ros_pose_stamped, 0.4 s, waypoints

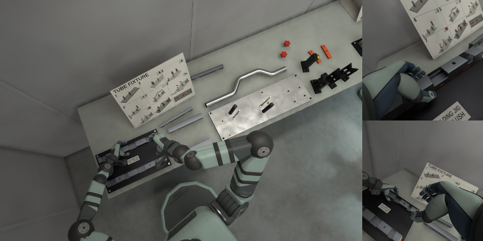R 457 -101 300, 11 43 -89, 98 -21 2, 47, tips 12 10 105, 18 69 105, 3 69 106, -11 69 102. L 595 28 46, -15 -48 -87, -95 30 0, 47, tips 12 -10 105, 17 -69 105, 3 -69 106, -11 -69 102. Base. Camera 270 -118 1258, 21 -15 -97, -62 -78 -1
right_pose: {position: {x: 0.4567, y: -0.1013, z: 0.3001}, orientation: {x: -0.756, y: -0.613, z: -0.183, w: 0.138}}
right_gripper: {position: 0.0466}
right_thumb: {thumb_x: 0.0122, thumb_y: 0.0096, thumb_z: 0.1045}
right_index: {index_x: 0.0177, index_y: 0.0689, index_z: 0.1051}
right_middle: {middle_x: 0.0032, middle_y: 0.0687, middle_z: 0.1056}
right_ring: {ring_x: -0.0106, ring_y: 0.0688, ring_z: 0.1025}
left_pose: {position: {x: 0.5949, y: 0.0276, z: 0.0459}, orientation: {x: 0.572, y: -0.779, z: 0.154, w: 0.208}}
left_gripper: {position: 0.0465}
left_thumb: {thumb_x: 0.0121, thumb_y: -0.0096, thumb_z: 0.1046}
left_index: {index_x: 0.0174, index_y: -0.0688, index_z: 0.1054}
left_middle: {middle_x: 0.0030, middle_y: -0.0687, middle_z: 0.1056}
left_ring: {ring_x: -0.0111, ring_y: -0.0686, ring_z: 0.1025}
base: {forward: 0.0000, left: 0.0000, turn_left: 0.000}

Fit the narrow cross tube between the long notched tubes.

right_pose: {position: {x: 0.4570, y: -0.1021, z: 0.3008}, orientation: {x: -0.756, y: -0.613, z: -0.183, w: 0.138}}
right_gripper: {position: 0.0468}
right_thumb: {thumb_x: 0.0124, thumb_y: 0.0097, thumb_z: 0.1045}
right_ring: {ring_x: -0.0105, ring_y: 0.0686, ring_z: 0.1025}
left_pose: {position: {x: 0.5951, y: 0.0277, z: 0.0844}, orientation: {x: 0.572, y: -0.779, z: 0.154, w: 0.208}}
left_gripper: {position: 0.0405}
left_thumb: {thumb_x: 0.0122, thumb_y: -0.0121, thumb_z: 0.1046}
left_index: {index_x: 0.0174, index_y: -0.0675, index_z: 0.1054}
left_middle: {middle_x: 0.0030, middle_y: -0.0675, middle_z: 0.1056}
left_ring: {ring_x: -0.0101, ring_y: -0.0636, ring_z: 0.1025}
base: {forward: 0.0000, left: 0.0002, turn_left: 0.001}
